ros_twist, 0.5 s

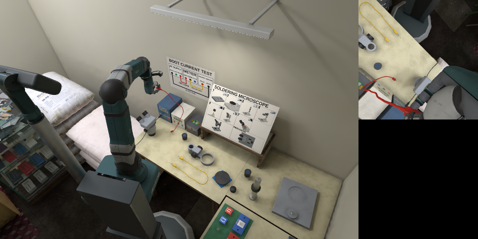R 571 41 1297, 74 -20 -65, -57 32 -75, 1, tips 16 35 125, 16 57 126, 7 45 62. Base. Camera -416 -466 2156, 64 26 -72, 28 -96 -9

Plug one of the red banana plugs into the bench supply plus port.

twist: {linear: {x: -0.024, y: -0.048, z: -0.053}, angular: {x: -0.01, y: 0.03, z: -0.04}}
gripper: {position: 0.000}
thumb: {thumb_x: 0.000, thumb_y: 0.000, thumb_z: 0.000}
index: {index_x: 0.000, index_y: 0.000, index_z: 0.000}
middle: {middle_x: 0.000, middle_y: 0.000, middle_z: 0.000}
cmd_vel: {linear: {x: 0.000, y: 0.000}, angular: {z: 0.000}}
